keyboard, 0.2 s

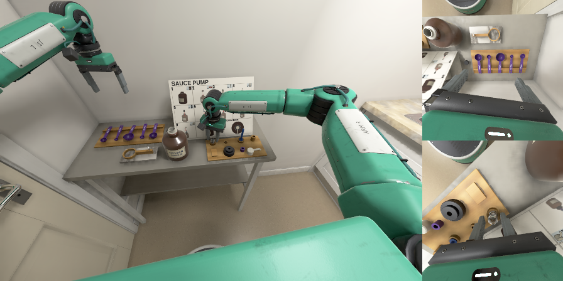R 8 499 496, 0 100 0, -94 0 34, 36. L -390 256 522, 0 100 0, -100 0 8, 110. Camera 549, 0 72 69, 100 0 0

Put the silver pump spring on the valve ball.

R> d1 r1 x3
